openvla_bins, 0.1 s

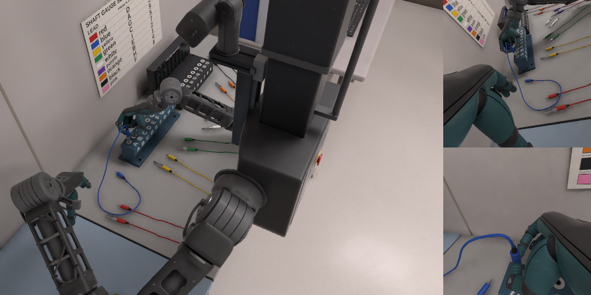R -324 -38 1382, -30 94 19, -90 -34 27, 2, tips 18 34 106, 20 57 108, 7 45 63, -10 43 56. L -381 148 1074, -3 65 76, -10 75 -65, 96, tips 15 12 123, 21 -106 124, 4 -106 125, -13 -107 122. Base. Camera 1148, 3 -65 -76

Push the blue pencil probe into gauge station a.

128 127 126 128 128 128 0 128 129 128 128 127 128 128 128 128 128 128 128 128 128 128 128 128 128 255 128 128 128 128 128 128 128 128 128 128 128 128 128 128 128
